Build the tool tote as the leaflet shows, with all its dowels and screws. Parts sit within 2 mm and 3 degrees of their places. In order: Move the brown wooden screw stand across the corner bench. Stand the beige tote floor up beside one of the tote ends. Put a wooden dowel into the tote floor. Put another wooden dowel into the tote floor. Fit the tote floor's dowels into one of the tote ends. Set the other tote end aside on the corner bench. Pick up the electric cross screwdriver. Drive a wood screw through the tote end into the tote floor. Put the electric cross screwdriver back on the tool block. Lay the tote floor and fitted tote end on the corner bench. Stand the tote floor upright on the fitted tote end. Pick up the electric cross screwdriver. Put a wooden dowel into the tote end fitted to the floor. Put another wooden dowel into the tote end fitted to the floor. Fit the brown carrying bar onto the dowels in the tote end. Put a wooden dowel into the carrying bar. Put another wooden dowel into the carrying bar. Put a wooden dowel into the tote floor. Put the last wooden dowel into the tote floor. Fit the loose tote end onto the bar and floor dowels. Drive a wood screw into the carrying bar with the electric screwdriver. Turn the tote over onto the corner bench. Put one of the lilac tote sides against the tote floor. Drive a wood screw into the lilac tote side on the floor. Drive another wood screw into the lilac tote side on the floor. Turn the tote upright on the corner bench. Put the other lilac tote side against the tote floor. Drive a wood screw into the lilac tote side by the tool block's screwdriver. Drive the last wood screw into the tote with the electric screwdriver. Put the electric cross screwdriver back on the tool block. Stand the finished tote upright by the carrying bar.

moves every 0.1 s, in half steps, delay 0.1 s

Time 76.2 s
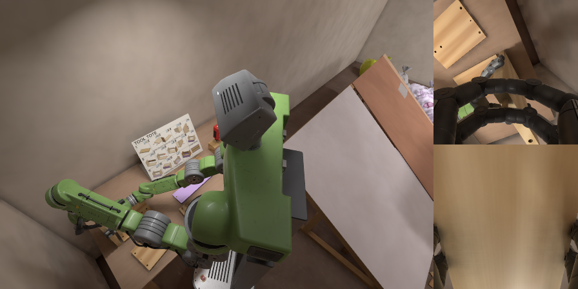C547 R367740343432497427573500432126t518424644i518576644m482576645r482424644e475701393 L376712332498600501404499471000t518505629i518495630m482495628r482505628e449670312

R502502500 L502548498496500496500r500471475
L502552498m500530476r500471476
L502550498m500530477
R502502500500500500500 L504548498m500530478r500472478
hold
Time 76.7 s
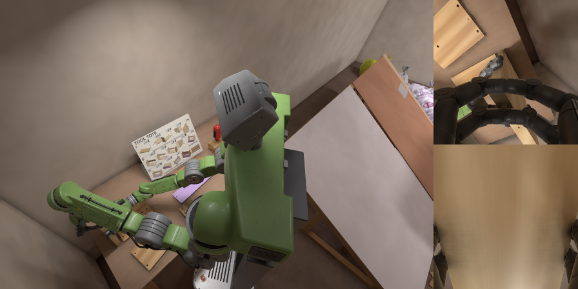C547 R367740343432497427573500432126t518424644i518576644m482576645r482424644e474701393 L376714332497600502404498471000t518505629i518495630m482493626r482504626e449672312

L504546498
hold
Lm500531479
L504544498m500530480r500473480
L504538498t500487489i500522482m500523488r500480488
L504530498t500500497i500504495m500506499r500497499
L504512498t500510501i500490500m500493504r500510504
L504492496t500510502i500488502m500490505r500511505
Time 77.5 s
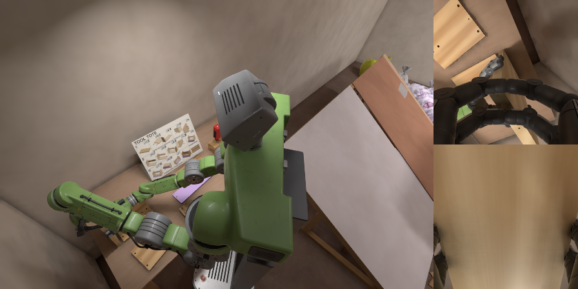C547 R367740343432497427573500432126t518424644i518576644m482576645r482424644e475701393 L376714332498600502404499471000t518507629i518496629m482494625r482505626e449672312

R502502500 L507468493t500508502i500489502r500511505
L516450488r500510505
L536454484500502500500r500504501
L554478484500504498500r500501500e540502489
L570512500498508498500r500499499e551528492
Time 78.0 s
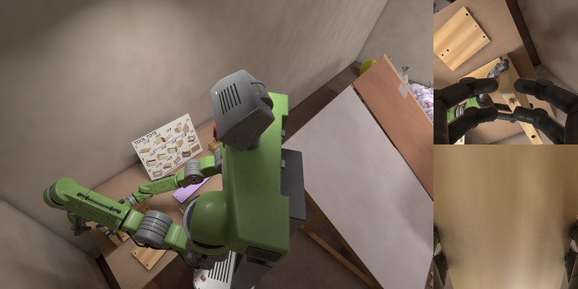C547 R367740343432497427573500432126t518424644i518576644m482576645r482424645e476702393 L381706329499600501404500472016t518516631i518484630m482484631r482517631e452667311

Re500504500 L580540519498510498500e561552499
L588560539500514496500
L590570553500516496500
L592574557500516496500
L592574553500516496500
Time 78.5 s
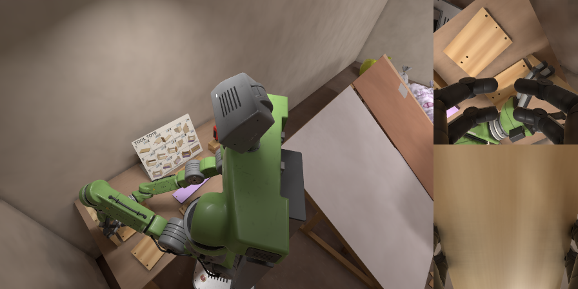C547 R367740343432497427573500432126t518424644i518576644m482576645r482424645e476702393 L402718337500600500402500482016t518516631i518484630m482484631r482516630e468678310

L595572545500516498500
L600572542500516498500
L602568538500516498500
L605568534500518498500
L607566529500518498500
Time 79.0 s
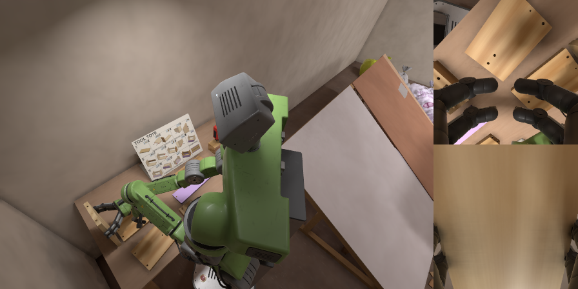C547 R367740343432497427573500432126t518424644i518576644m482576645r482424645e476702393 L426737348501600500400501496016t518516631i518484630m482484631r482516630e486691307

L608564523502518498500
L609562519502518498500
L607562513500520498500
L608560509500520500500
Rt499522506i501470508m501458508r501540508 L606560506502522500500
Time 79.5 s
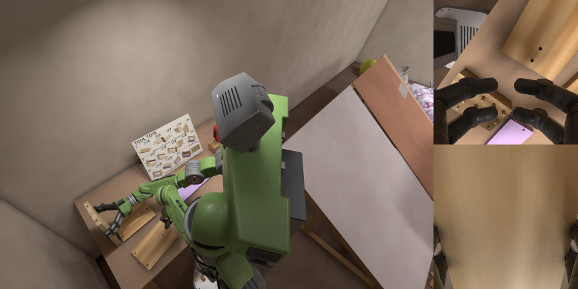C547 R367740343432497427573500432126t518424644i518576644m482576645r482424645e476702393 L454753353501600500401501513016t518516631i518484630m482484631r482516630e501698296

L589558512502524500500
L562554521500522500500
L520542537500516500500
L487532545502510498500
L471518541502506498500
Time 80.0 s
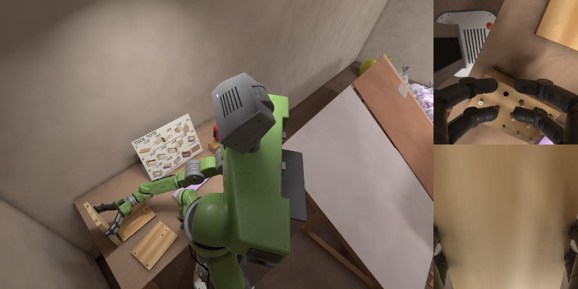C547 R367740343432497427573500432126t517424644i518576644m482576645r482424645e476702393 L469766359499600500405500530016t518516631i518484630m482484631r482516630e503702289

L474508531
L484500516
hold
hold
hold
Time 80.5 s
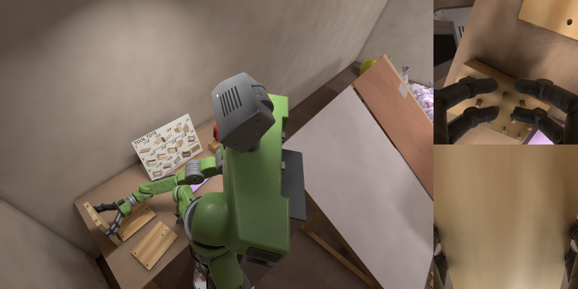C547 R367740343432497427573500432126t517424644i518576644m482576645r482424645e476702393 L464768365500600500405500532016t518516631i518484630m482484631r482516630e500704296

Re490486499 L502506500e500490500
L504512500
L504520500
L502526498500500502500
L502526498
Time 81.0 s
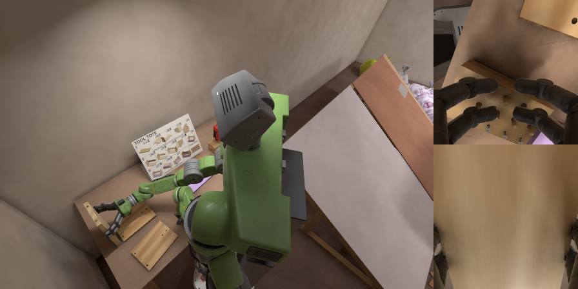C547 R367740343432497427573500432126t517424644i518576644m482576645r482424645e475700393 L465771365500600500405500532016t518516631i518484630m482484631r482516630e500703296

L500524500
L500518500
L500512500
L502506500
hold
